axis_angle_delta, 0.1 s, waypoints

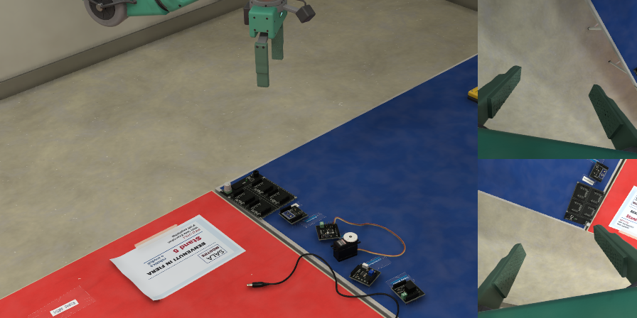R 368 -302 1004, 0 0 -100, 0 -100 0, 104. L 329 7 1022, 0 0 -100, 0 -100 0, 104. Base. Camera 737 -1645 1748, -26 78 -57, 96 28 -6

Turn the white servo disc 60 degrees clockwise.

right position: 0.0 0.0 0.0; rotation: 0.38 -0.93 -0.04 0.2
left position: 0.0 0.0 0.0; rotation: 1.00 0.08 0.00 0.1
base: -0.8 -3.6 7.2
